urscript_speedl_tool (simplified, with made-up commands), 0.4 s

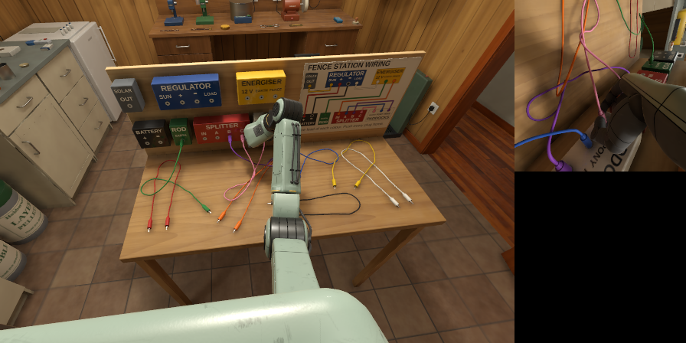R 24 581 695, 19 66 72, -91 39 -11, 0, tips 23 41 128, 25 67 130, 8 54 76, -13 52 68. Base. Head 83 48. Camera 682, 0 74 67, 100 0 0

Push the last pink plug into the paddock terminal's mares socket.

speedl(in_tool([-0.003, -0.001, -0.001, 0.00, 0.00, 0.00]), a=5)
rq_move(255)
set_thumb([0.003, 0.012, -0.007])
set_index([0.003, -0.012, -0.008])
set_middle([0.000, 0.000, 0.000])
set_ring([0.000, 0.000, 0.000])
set_base([0.000, 0.000, 0.000])
set_head([0.00, 0.00])
